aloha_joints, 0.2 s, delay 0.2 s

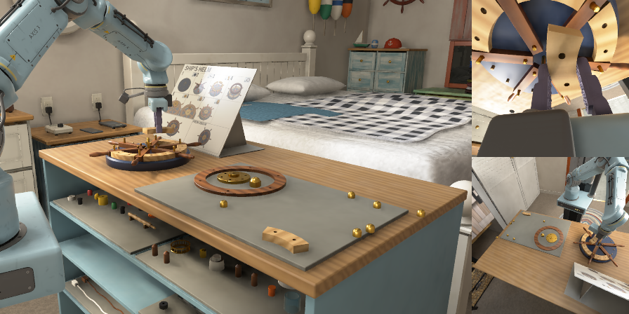R joints -53 51 -26 75 3 71 20, 541 389 103, 0 -2 -100, -26 -97 1, 28. Torso joints 504. Base. Camera 95 -767 332, 51 82 -25, 85 -53 1
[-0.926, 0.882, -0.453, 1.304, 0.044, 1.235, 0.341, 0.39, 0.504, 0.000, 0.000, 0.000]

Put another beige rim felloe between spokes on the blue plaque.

[-0.979, 1.065, -0.437, 0.926, -0.020, 1.454, 0.314, 0.00, 0.505, 0.000, 0.000, 0.000]
